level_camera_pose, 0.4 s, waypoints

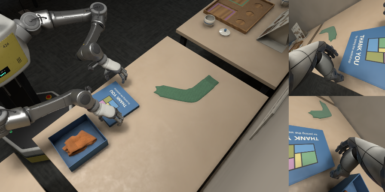R -159 1086 610, 0 100 0, 100 0 -9, 74, tips 11 6 134, 25 96 135, 6 96 135, -11 97 131. L -153 1085 874, 0 100 0, -100 0 8, 74, tips 11 -6 134, 25 -96 135, 6 -96 135, -11 -96 132. Base. Camera 1144, 1 82 57, 100 -1 0
R460771403500600500600500491074t500500500i500500500m500500500r500500500 L462771468500600500400500508074t500500500i500500500m500500500r500500500 B500500500

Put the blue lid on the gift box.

R460781403500600500600500491074 L462781469500600500400500508073
